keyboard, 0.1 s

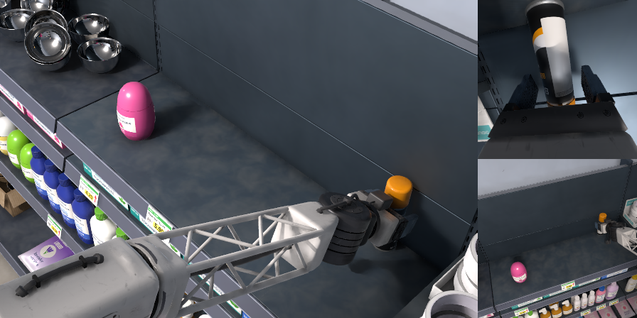R 303 860 809, 67 43 61, -68 0 74, 74. Camera 956, 1 67 74, 100 -2 0

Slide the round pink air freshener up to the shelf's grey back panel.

> z2
